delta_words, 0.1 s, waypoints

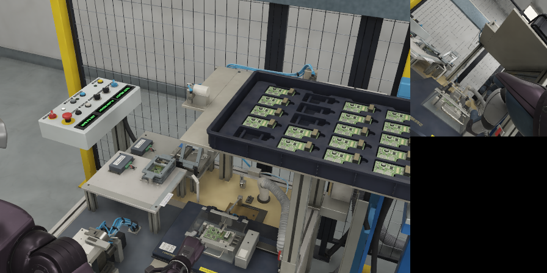R -33 1040 913, 28 75 60, 31 -66 69, 25, tips 13 13 91, 13 65 92, 6 36 62, -8 34 55, -18 33 50. Camera 1212, 0 57 82, 100 0 0

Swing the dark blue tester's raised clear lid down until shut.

done
